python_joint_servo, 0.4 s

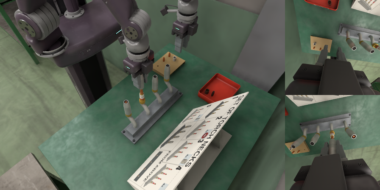R joints -20 19 20 106 0 35 20, 400 -65 1082, 0 -1 -100, 0 -100 1, 25. L joints -1 18 16 113 1 33 0, 402 184 1084, -1 -1 -100, 0 -100 1, 31. Torso joints 832. Base. Camera 714 -365 1581, -43 42 -80, 74 67 -5
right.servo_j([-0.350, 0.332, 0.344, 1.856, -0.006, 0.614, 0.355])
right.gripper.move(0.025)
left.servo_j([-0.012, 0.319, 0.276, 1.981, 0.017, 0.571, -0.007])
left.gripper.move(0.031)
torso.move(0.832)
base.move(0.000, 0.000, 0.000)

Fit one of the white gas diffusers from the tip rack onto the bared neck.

right.servo_j([-0.352, 0.404, 0.391, 1.839, 0.000, 0.507, 0.352])
right.gripper.move(0.014)
left.servo_j([0.017, 0.333, 0.272, 1.987, -0.004, 0.555, -0.019])
torso.move(0.836)
